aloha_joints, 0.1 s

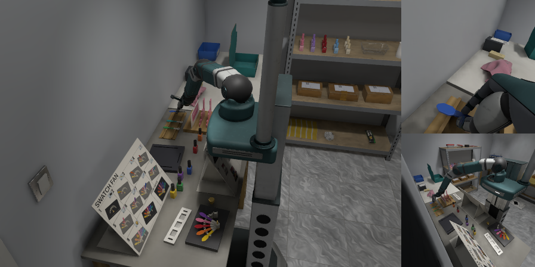R joints 55 95 50 -8 42, 498 -568 49, 45 5 -89, 5 -100 -3, 0, tips 15 38 124, 16 57 125, 6 45 62. Torso joints 883. Base. Camera -74 1110 1193, 20 -77 -60, -97 -23 -3
[0.961, 1.655, 0.877, -0.141, 0.729, 0.00, 0.015, 0.038, 0.124, 0.016, 0.057, 0.125, 0.006, 0.045, 0.062, 0.883, 0.000, 0.000, 0.000]

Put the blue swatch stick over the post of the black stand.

[0.962, 1.662, 0.868, -0.138, 0.728, 0.00, 0.016, 0.051, 0.119, 0.018, 0.044, 0.120, 0.006, 0.045, 0.062, 0.892, 0.000, 0.000, 0.000]
